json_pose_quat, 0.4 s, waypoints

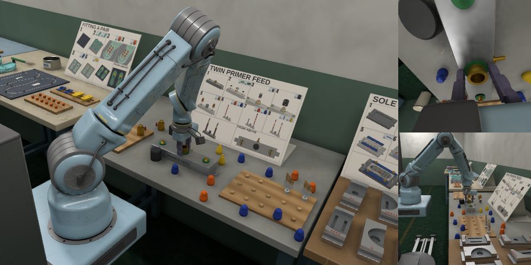R 483 -3 49, 0 0 -100, 100 0 0, 40. Base. Camera -342 -562 662, 76 45 -47, 54 -84 7
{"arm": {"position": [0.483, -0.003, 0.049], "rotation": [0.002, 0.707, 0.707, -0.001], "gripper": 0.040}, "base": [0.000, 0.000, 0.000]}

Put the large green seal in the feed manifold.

{"arm": {"position": [0.483, -0.003, 0.047], "rotation": [0.001, 0.708, 0.706, 0.001], "gripper": 0.034}, "base": [0.000, 0.001, 0.000]}
